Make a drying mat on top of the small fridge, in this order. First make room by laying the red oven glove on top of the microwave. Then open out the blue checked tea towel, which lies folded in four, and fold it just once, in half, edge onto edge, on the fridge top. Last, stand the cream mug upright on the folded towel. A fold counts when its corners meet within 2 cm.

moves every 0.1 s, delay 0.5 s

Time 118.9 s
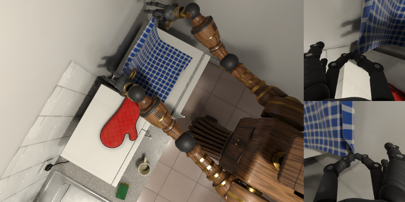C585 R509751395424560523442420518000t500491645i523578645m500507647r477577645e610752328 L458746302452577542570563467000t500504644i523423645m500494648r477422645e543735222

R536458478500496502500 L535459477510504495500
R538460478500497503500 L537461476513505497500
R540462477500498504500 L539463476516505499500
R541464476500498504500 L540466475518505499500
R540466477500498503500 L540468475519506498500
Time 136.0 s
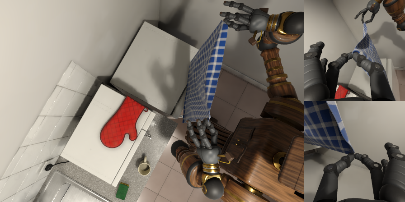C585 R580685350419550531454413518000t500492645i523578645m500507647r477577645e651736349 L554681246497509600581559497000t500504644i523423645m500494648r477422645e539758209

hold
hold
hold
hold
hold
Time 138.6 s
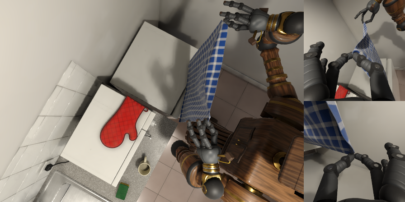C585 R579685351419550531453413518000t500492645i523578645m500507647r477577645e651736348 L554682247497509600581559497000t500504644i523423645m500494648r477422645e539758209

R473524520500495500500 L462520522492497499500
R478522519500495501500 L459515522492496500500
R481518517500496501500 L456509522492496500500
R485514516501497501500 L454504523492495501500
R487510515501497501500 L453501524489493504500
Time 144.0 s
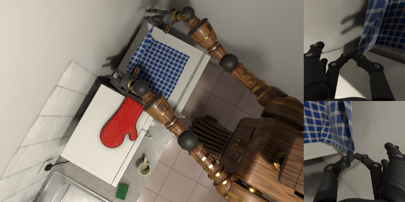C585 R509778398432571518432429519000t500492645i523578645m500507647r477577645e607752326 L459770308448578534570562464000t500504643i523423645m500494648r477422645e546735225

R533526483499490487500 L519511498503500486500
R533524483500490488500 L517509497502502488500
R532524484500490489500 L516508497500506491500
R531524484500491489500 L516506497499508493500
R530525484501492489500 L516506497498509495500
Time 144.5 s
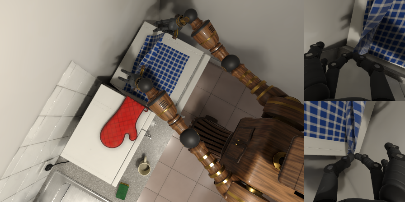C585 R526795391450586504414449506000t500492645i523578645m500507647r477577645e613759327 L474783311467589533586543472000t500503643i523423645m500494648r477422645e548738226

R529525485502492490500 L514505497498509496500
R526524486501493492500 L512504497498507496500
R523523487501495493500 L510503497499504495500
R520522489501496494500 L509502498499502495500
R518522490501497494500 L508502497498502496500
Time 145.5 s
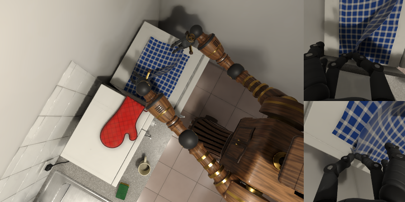C585 R558824374485599496404485477000t500492645i523578645m500507647r477577645e630782321 L490791308499594533588516456000t500503643i523423645m500494648r477422645e547741224

R501502499500500499500
hold
R500499500
hold
hold
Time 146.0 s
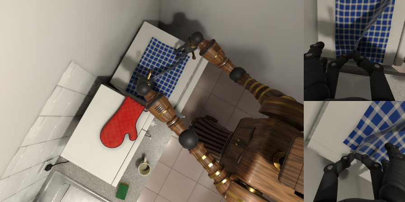C585 R566834370493600498404492473000t500492645i523578645m500507647r477577645e636788317 L494792307505595531588511454000t500503643i523423645m500494648r477422645e548742224

hold
hold
hold
hold
R505505500 L504499500500501498500
R510511500 L508499500500502496500
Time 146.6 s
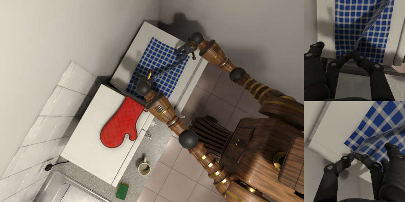C585 R567835370494600497404493473000t500492645i523578645m500507647r477577645e636788317 L494792307505595531588510454000t500503643i523423645m500494648r477422645e548741224

R511512500 L509499500501502496500
R510510499 L508498501501501497500
R506507499 L505499500500500498500
R503505499 L503499500500500498500
R499504498m500457464
R496503497t500528481
R496501497
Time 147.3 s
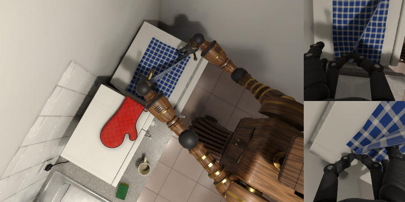C585 R571840370494600497404493473000t500492645i523578645m500507647r477577645e640790317 L498792307511594532588506452000t500503643i523423645m500494648r477422645e548742224

R496500497
hold
hold
hold
hold
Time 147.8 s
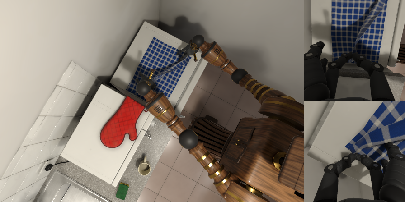C585 R570842369494600497404493473000t500494644i523578645m500505646r477577645e640791316 L498792308512594532588504452000t500503643i523423645m500494648r477422645e547741225

hold
hold
hold
hold
hold
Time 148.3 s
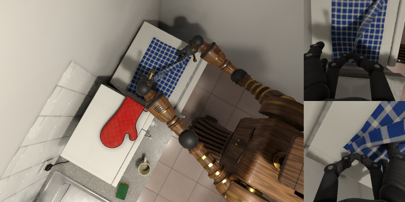C585 R569842368494600497404493473000t500494644i523578645m500505646r477577645e639791315 L498792307512594532588504452000t500503643i523423645m500494648r477422645e547741225

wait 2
R500498500t500527482m500458466r500501500
R500495500t500516489i500507497m500471479r500508496
R501486500t500496498i500517491m500498495r500517491
R501478500500501501500t500482501i500520488m500517500r500523485
R494472495495505503500t500482502i500518488m500518501r500516489
R485468488488510505500t500485502i500511491r500511491
R474469481481515506500
R467474475477518507500
R464476471475519507500
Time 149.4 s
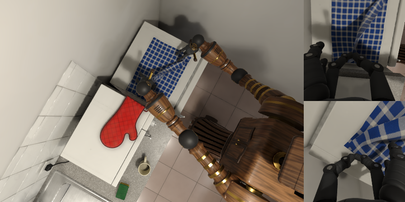C585 R570838369493600498404493473000t500492643i523588640m500505645r477588640e639790316 L498792308512594531588504452000t500503643i523423645m500494648r477422645e547741225

R464477469474519507500m500501500
R465476469474518506500
R465474470473517506500
R465472471472515506500
R465471473472514506500
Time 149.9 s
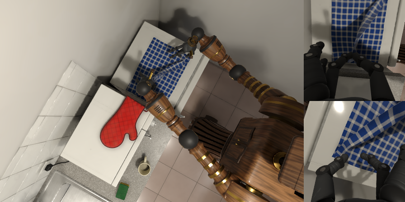C585 R557822358479593471402479503029t500476645i523602629m500522646r477602629e634784320 L498792308512594532588504452000t500503643i523423645m500494648r477422645e547741224

R464472474471514505500
R463474473471513504500
R461480469471512502500
R461487468472512499500
R468493473478510498500
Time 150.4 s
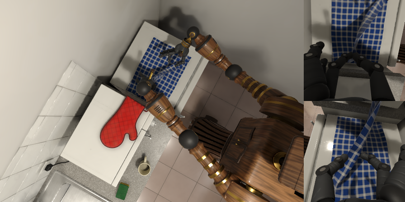C585 R534805340452562438414482548030t500475645i523602629m500523646r477602629e625780319 L498792308512594532588504452000t500503643i523423645m500494648r477422645e547741224

R478497480485507499500
R490499489492504499500
R498500497
hold
R501500500500500501500
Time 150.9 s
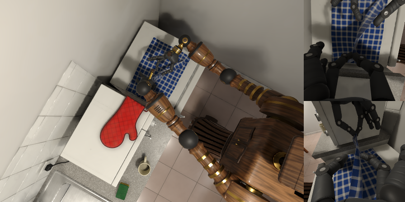C585 R513795324436526428428512568030t500475645i523602629m500523646r477602629e617782312 L498792307512594532588504452000t500503643i523423645m500494648r477422645e547741225

hold
hold
R496501495
R491503491
R489504489
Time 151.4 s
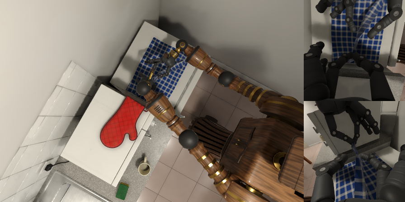C585 R510795321433521428430517570030t500475645i523602629m500523646r477602629e616783310 L498792308512594531588504452000t500503643i523423645m500494648r477422645e547741225

R489504489
R490504489
R491503490
R495502494
hold
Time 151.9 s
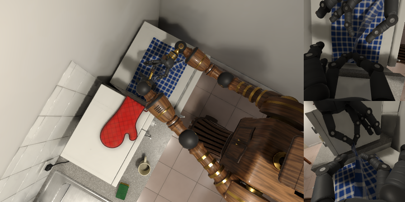C585 R507796318433520428430517570030t500475645i523602629m500523646r477602629e614783308 L498792308512594532588504452000t500503643i523423645m500494648r477422645e547741225

hold
hold
Rt500505500m500495500
hold
hold
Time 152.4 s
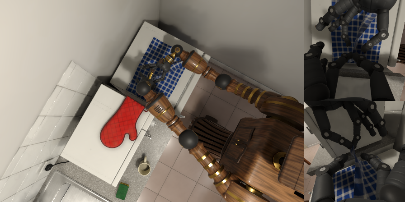C585 R503798314433520428430517570030t500475645i523602629m500523646r477602629e611782305 L498792307512594532588504452000t500503643i523423645m500494648r477422645e547741225

Rt500505500m500495500
Rt500505500m500495500
Rm500495500
Rt500505500m500495500
Rt500505500m500495500
Rm500495500
Rt500505500m500495500
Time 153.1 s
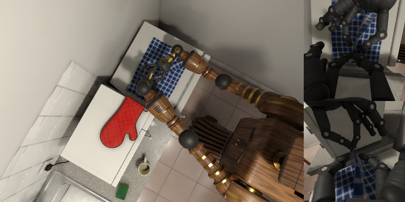C585 R503798314433520428430517570020t500480645i523602629m500518647r477602629e611782306 L498792307512594532588504452000t500503643i523423645m500494648r477422645e547741225

Rt500505500m500495500
Rm500495500
Rt500505500m500495500
Rt500505500m500494500
Rt500506499m500493499
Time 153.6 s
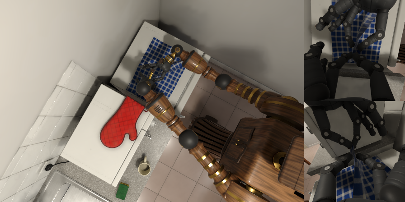C585 R503798314433520428430517570005t500487645i523602629m500510647r477602629e611782306 L498792307512594532588504452000t500503643i523423645m500494648r477422645e547741225

Rt500508497m500488495r500500501
Rt500521489i500497503m500469482r500497503
R500499499t500532480i500495504m500456466r500494505
Rt500535477i500494505m500452460r500494505
Ri500494505r500494505
Ri500494505r500494505
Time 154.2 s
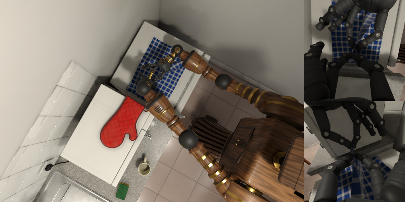C585 R503798314433520428430517570000t500490646i523602629m500507649r477602629e611782306 L498792307512594532588504452000t500503643i523423645m500494648r477422645e547741225

Ri500493505r500493505
Ri500493504r500493505
Ri500493504r500493504
Ri500493504r500493504
Ri500493504r500494503
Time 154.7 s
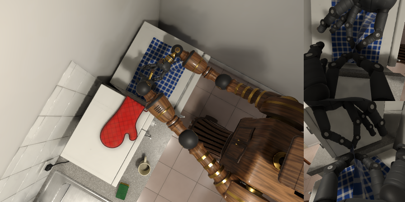C585 R503798314433521428430517570000t500490646i523595635m500507648r477595635e611782305 L498792307512594531588504452000t500503643i523423645m500494648r477422645e547741225

Ri500493504r500494503
Ri500493503r500494503
Ri500495503r500494503
hold
hold
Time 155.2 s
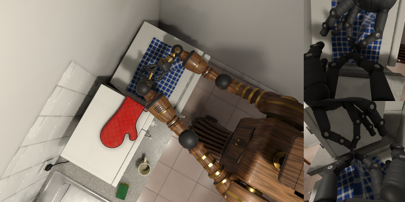C585 R503798314433521428430517570000t500490646i523586641m500507648r477586641e611782305 L498792307512594531588504452000t500503643i523423645m500494648r477422645e547741225

hold
hold
hold
hold
hold
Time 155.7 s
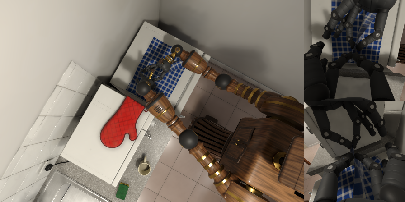C585 R503798314433521428430517570000t500490646i523578645m500507648r477578645e611782305 L498792307512594531588504452000t500503643i523423645m500494648r477422645e547741225

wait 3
Lt500475485m500544467
Lt500488495m500531481r500501501
Lt500516507i500502501m500498500r500502501
Lt500551508i500503501m500462504r500503501
Lt500568502i500503502m500441501r500503501
Lt500555499m500446500
Lt500538493
Lt500520494i500501500m500482495
Lt500510496m500488495
Lt500506497
R500500500 Lm500495498
L500497500
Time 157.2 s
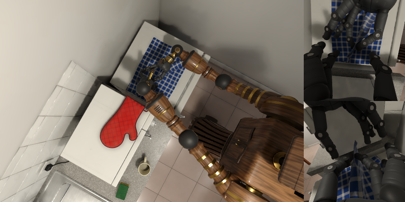C585 R503798314433520428430517570000t500490646i523578645m500507648r477578645e611782305 L498792308513594532588504452102t500561650i523425647m500441652r477425646e547741225

R500500500e500493500 L500493500e501495500
Re499487499 L501488499t500501500e501491500
Re498483499 L501485499e501486500
Re498482499 L501484499e500484500
Re497479500 L500482500e500482500
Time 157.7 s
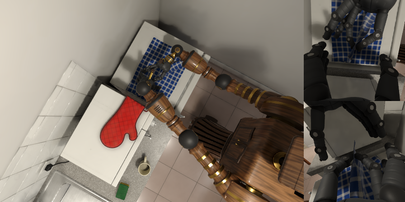C585 R503798314433520428430517570000t500490646i523578645m500507648r477578645e611782305 L498792307513594532588504452126t500574645i523426647m500427647r477426646e547741225

Re496478500 L500482500e500482500
Re496478500 L500483500e500483500
Re496480501 L501485500e500485500
Re496483501 L501488500e500488500
R501499499e498488500 L500491499e500492500
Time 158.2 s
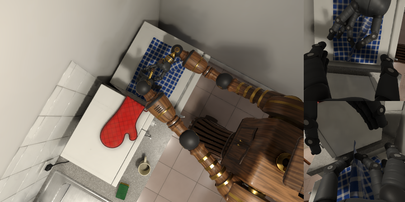C585 R503798314433520428430517570000t500490646i523578645m500507648r477578645e610773305 L498784307512594532588504452126t500576645i523426646m500426647r477426646e547733225

hold
R500499500 L500499500
hold
hold
hold
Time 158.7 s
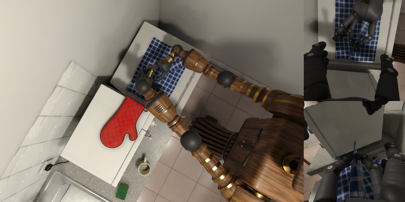C585 R503798314433520428430517570000t500490646i523578645m500507648r477578645e608764306 L498776308512594532588504452126t500576645i523426646m500426647r477426646e547726225

hold
hold
hold
hold
hold
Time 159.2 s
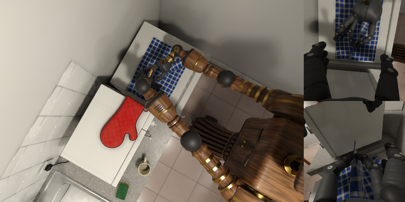C585 R503798314433520428430517570000t500490646i523578645m500507648r477578645e607763306 L498776307513594532588504452126t500576645i523426646m500426647r477426646e547725224

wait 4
L501496496501502499500t500492500i500508500m500508500r500508500
L501492491503504498500t500490501i500505501m500506501r500506501
R501501497504500501500 L502488486505504497500t500491504i500505502m500505502r500505502
R502503493507500503500 L503485482506505496500t500500499i500502499m500501499r500502499
R504505489510501504500 L504484480507505496500t500499499i500503499m500502499r500503499
R506506488513501505500 L505483479508505497500t500501498r500502499
R507508487514500506500 L507483478509505498500t500499498i500504499m500503499r500504499
R507508487513499506500 L508482477510505499500t500498499m500504500
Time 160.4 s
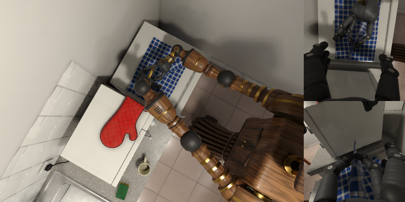C585 R503798314433520428430517570000t500490646i523578645m500507648r477578645e607763306 L499774306515593533586504450121t500570646i523432647m500432647r477431647e547728223

R506509487513499505500 L507483475512504500500t500497499i500503500r500503500
R506510486514499505500 L507482474513504501500t500494502i500504501m500503501r500503501
R507510485514498505500 L508482471514504501500t500482503i500510502m500509502r500510502
R508510486514498505500 L509482468514503502500t500498501i500502501m500501500r500502501
R508510486514498504500 L509483463515503503500t500492501i500504501m500504501r500504501
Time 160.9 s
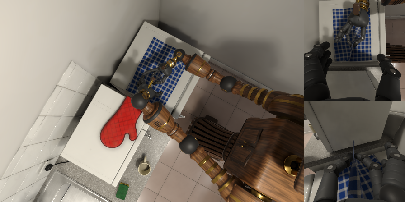C585 R505802309431530434430497571000t500490646i523578645m500507648r477578645e615774299 L501765295523586545582507443116t500568645i523435646m500434647r477435647e549744217

R508511485513497504500 L509484458516503504500t500507498i500494499m500496499r500495499
R508512485513497504500 L508488449516502504500m500497499
R508513484514497504500 L508493442516502504500
R508513484513497504500 L508498440513503502500
R509514485513497503500m500454461 L508502442509503500500
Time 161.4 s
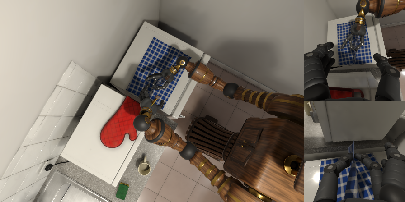C585 R509808302429540441430472565000t500490646i523578645m500507648r477578645e623782291 L505755280525573563577525442097t500557647i523444648m500442648r477443648e551761206

R508513486512496503500t500531479m500456462 L507506446507503497500
R509515487511496502500 L505509448505502495500
R509516488510497502500 L502513449504501493500
R509515488510497502500 L500517450503501491500
R509515488510497502500 L496522448503499489500
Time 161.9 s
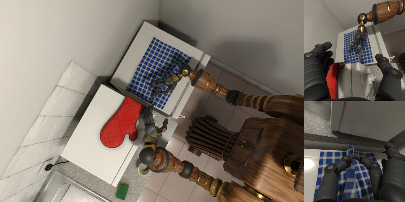C585 R513815294429549449429451551000t500493645i523578645m500503647r477578645e629788281 L510749252523554581572546448107t500563645i523438647m500438647r477439647e549777173

R509516488509497501500 L493527447503497489500
R509517489508497501500 L488532447502494489500
R509516490508498501500 L484535449502492489500
R508514493506498501500 L481537451502490490500
R505509495504499500500 L479537452503488492500
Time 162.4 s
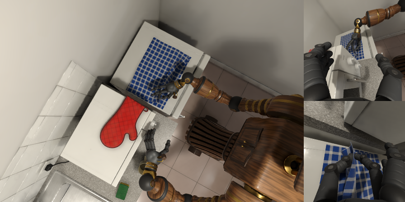C585 R518824286430557456429438533000t500493645i523578645m500504647r477578645e635793269 L512756220531543585576542451108t500563645i523438647m500438647r477439647e553771118

R502505497 L478538453503486493500
L478539454503484493500
L480540454504483492500
L483541455505482492500
L490545457505481491500
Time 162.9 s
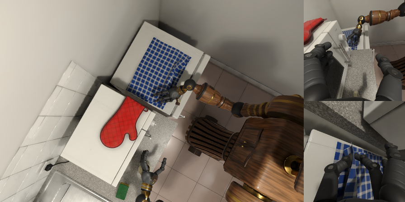C585 R522833281431561461429433521000t500493645i523578645m500504647r477578645e638794263 L504773194526534590588529463108t500563645i523438647m500438647r477439647e561756095

L497547460504481489500
L502540470504485490500
L505529481503490492500
L504516492501495495500
R500500501
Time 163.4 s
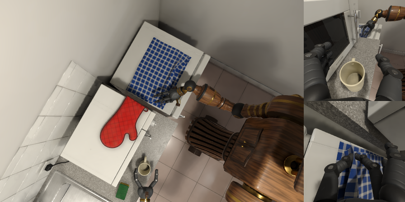C585 R523834280431562462429433520000t500493645i523578645m500504647r477578645e639794262 L491798165498524597599515498108t500563645i523438647m500438647r477439647e570753087

hold
hold
L501499500
hold
R501497500500499501500
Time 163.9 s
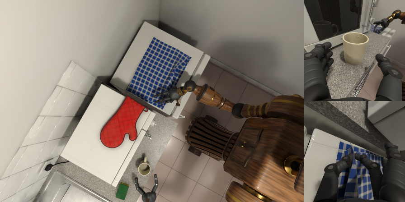C585 R523834280431562462429433520000t500493645i523578645m500504647r477578645e639794262 L492814153482520596598500519108t500563645i523438647m500438647r477439647e576759088

R502494500
R503491500499499501500
R504488499499499502500
R504487499499499502500
R504486499499499502500
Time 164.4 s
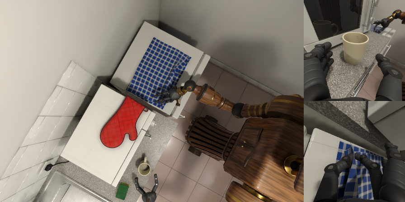C585 R523834280431562462429433520000t500493645i523578645m500504647r477578645e639794262 L492814153482521596598500519108t500563645i523438647m500438647r477439647e576758088

R505486500499499502500
R505486500499499502500
R504488500499499502500
R503491500499499501500
R501494499499499501500
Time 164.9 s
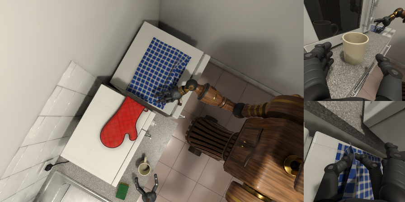C585 R524829280430559460430431520000t500493645i523578645m500504647r477578645e641795262 L492814153482521596598500519108t500563645i523438647m500438647r477439647e576758088

R500497499
hold
hold
hold
R501503498498499501500
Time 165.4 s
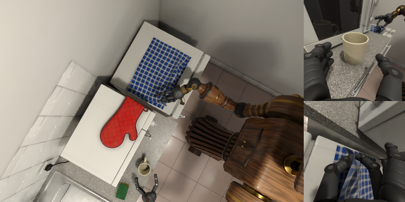C585 R527822280429556458432429520000t500493645i523578645m500504647r477578645e643795263 L492814153482521596598500519108t500563645i523438647m500438647r477439647e576758088

R501507496495498501500
R501510495493498502500
R501511495493498502500
R501512495496498501500
R502512495498498500500
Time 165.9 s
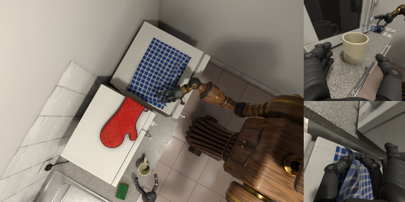C585 R526821280429555457433429520000t500493645i523578645m500504647r477578645e643795263 L492814153482521596598500519108t500563645i523438647m500438647r477439647e576758088

R503511495500498500500
R503512496
R503512496501499500500
R503512497502499500500
R502511498503499500500
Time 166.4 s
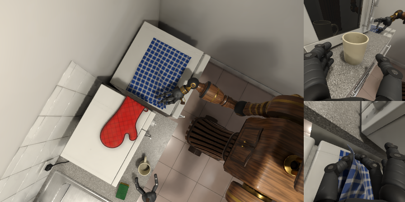C585 R527828277429549449434429524000t500493645i523578645m500504647r477578645e644795265 L492814154482521596598500519108t500563645i523438647m500438647r477439647e576758088

R502510499504499499500
R503509499505500498500
R503508499506501498500
R502507499505501499500
R501505500504500499500
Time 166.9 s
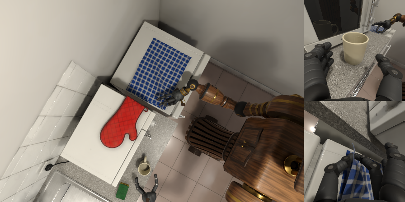C585 R528834275431550448433429521000t500493645i523578645m500504647r477578645e644795264 L492814153482521596598500519108t500563645i523438647m500438647r477439647e576758088

hold
R500500500501500500500
hold
R501499500
Rt500530479i500501499m500456462
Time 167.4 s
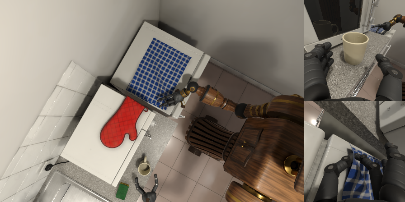C585 R530839274432556453431429515000t500493645i523578645m500504647r477578645e644795261 L492814153482521596598500519108t500563645i523438647m500438647r477439647e576758088

Rt500522486i500507496m500466474r500506497
Rt500504496i500514492m500490492r500514492
Rt500491500i500517490m500509499r500518490
R500500500t500489501i500516489m500511500r500520486
Rt500488501i500513490m500512500r500513490
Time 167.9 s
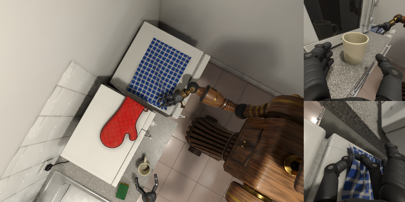C585 R530839274432557454431429514000t500493645i523578645m500504647r477578645e644795261 L492814153482521596598500519108t500563645i523438647m500438647r477439647e576758088

Rt500492501m500507500
Rt500497500m500502500r500503497
hold
Rt500501500
hold
